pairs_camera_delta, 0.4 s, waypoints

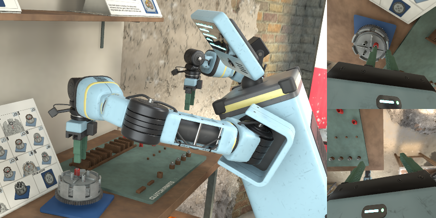R 113 -18 1858, -9 97 23, 24 -21 95, 100. L -252 144 1281, -8 97 24, 23 -21 95, 25. Base. Camera 602, 9 -97 -24

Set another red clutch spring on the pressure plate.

R: position x=+0 y=+0 z=+1 | L: position x=+0 y=+0 z=+0 | base forward=+2 left=-17 turn_left=-0.4
